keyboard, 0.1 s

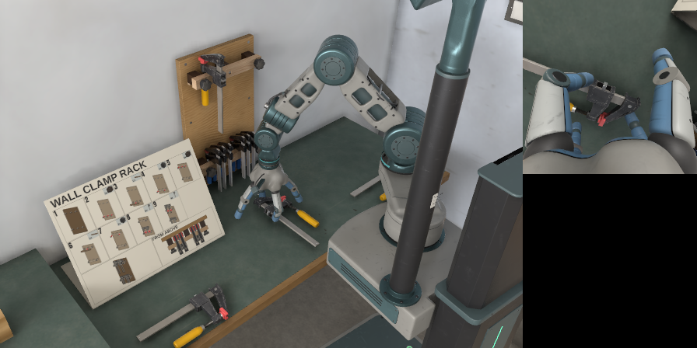R 27 1077 1235, 1 100 1, -36 0 93, 83, tips 0 -49 157, 98 0 156, 0 53 157, -98 0 156. Base. Camera 1119, 0 61 79, 100 0 0

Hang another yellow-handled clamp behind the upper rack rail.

> d2 r6 w1 x15
